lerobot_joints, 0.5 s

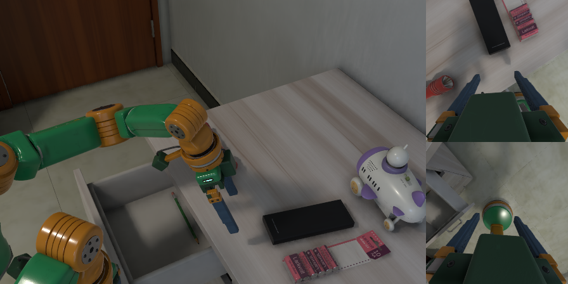R joints 100 -2 -73 79 -83 108 -96, 327 37 265, 0 0 -100, 0 -100 0, 80. L joints 61 63 -35 94 66 -102 34, 426 349 224, 33 10 -94, 28 -96 0, 80. Torso joints 581. Camera 560 -192 902, -22 70 -67, 95 30 0
{"right_j1.pos": 100.1, "right_j2.pos": -2.4, "right_j3.pos": -72.9, "right_j4.pos": 79.0, "right_j5.pos": -83.0, "right_j6.pos": 108.1, "right_j7.pos": -96.0, "right_grip.pos": 100, "left_j1.pos": 61.0, "left_j2.pos": 63.5, "left_j3.pos": -35.4, "left_j4.pos": 94.3, "left_j5.pos": 65.5, "left_j6.pos": -102.1, "left_j7.pos": 33.8, "left_grip.pos": 100, "t1.pos": 581.5}

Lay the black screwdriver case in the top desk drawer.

{"right_j1.pos": 100.0, "right_j2.pos": -2.4, "right_j3.pos": -72.9, "right_j4.pos": 79.0, "right_j5.pos": -83.0, "right_j6.pos": 108.1, "right_j7.pos": -96.0, "right_grip.pos": 100, "left_j1.pos": 65.1, "left_j2.pos": 51.5, "left_j3.pos": -40.0, "left_j4.pos": 76.0, "left_j5.pos": 45.2, "left_j6.pos": -86.6, "left_j7.pos": 34.8, "left_grip.pos": 96, "t1.pos": 581.5}
